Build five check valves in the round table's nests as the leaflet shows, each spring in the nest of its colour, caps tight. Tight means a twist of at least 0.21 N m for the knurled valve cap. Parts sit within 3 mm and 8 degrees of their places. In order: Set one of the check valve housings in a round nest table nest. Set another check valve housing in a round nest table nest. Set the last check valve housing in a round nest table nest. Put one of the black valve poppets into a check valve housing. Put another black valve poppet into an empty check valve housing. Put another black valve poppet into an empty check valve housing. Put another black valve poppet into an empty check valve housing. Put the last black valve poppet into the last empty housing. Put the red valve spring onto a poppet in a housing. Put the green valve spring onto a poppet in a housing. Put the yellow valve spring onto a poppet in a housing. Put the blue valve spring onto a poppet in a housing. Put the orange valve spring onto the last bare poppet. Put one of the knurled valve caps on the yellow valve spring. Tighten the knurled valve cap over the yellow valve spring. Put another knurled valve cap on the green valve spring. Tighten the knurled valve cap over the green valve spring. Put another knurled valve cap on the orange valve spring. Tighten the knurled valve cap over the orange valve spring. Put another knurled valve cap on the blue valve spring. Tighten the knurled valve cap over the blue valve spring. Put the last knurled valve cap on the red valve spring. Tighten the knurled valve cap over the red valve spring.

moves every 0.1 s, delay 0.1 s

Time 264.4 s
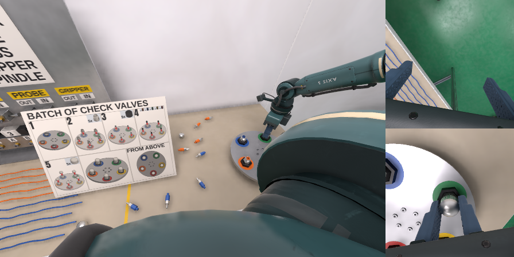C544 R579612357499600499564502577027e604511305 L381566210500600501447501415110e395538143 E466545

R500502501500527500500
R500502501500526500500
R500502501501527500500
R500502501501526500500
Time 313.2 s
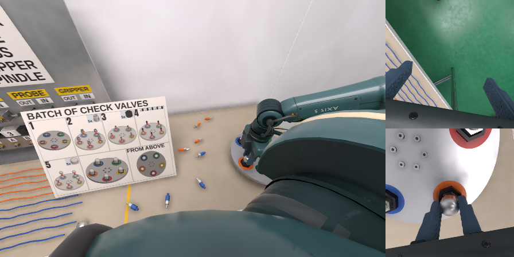C544 R548615327500600502506502400027e609525303 L381569211500600501447501415110e395541144 E466545

hold
hold
R500501500500499500515
R500501500500499500508
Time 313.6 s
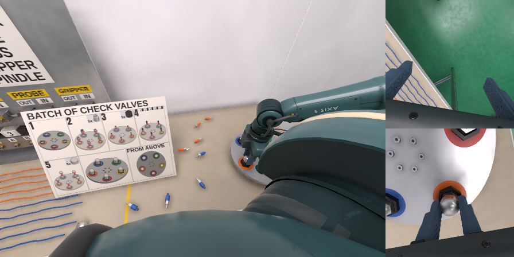C544 R548615327500600502503502400027e609525303 L381569211500600501447501415110e395541144 E466545

hold
R500501501500500500500
R500500500
R500499500
R500499500500495500500
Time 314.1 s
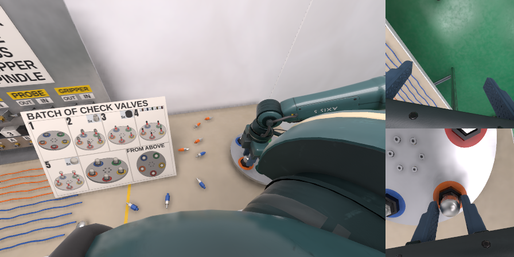C544 R548615327500600502503502400035e609525303 L381569211500600501447501415110e395541144 E466545

R500499500500476500500
R500500500500457500500
R500500500500450500500
R500500500500448500500
